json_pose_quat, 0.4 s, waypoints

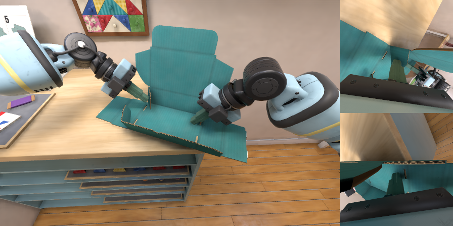R 507 -99 865, 20 53 -83, -27 -78 -56, 0. L 584 64 901, -8 -70 -71, 9 -71 70, 0. Base. Head -3 46. Camera 230 -4 1186, 70 -4 -72, -5 -100 0
{"right": {"position": [0.507, -0.099, 0.865], "rotation": [0.290, -0.941, 0.162, -0.058], "gripper": 0.000}, "left": {"position": [0.584, 0.064, 0.901], "rotation": [0.378, 0.924, 0.026, -0.054], "gripper": 0.000}, "base": [0.000, 0.000, 0.000], "head": [-0.051, 0.800]}

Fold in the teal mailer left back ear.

{"right": {"position": [0.506, -0.099, 0.852], "rotation": [0.281, -0.944, 0.164, -0.050]}, "left": {"position": [0.580, 0.045, 0.898], "rotation": [0.379, 0.923, 0.026, -0.055]}}
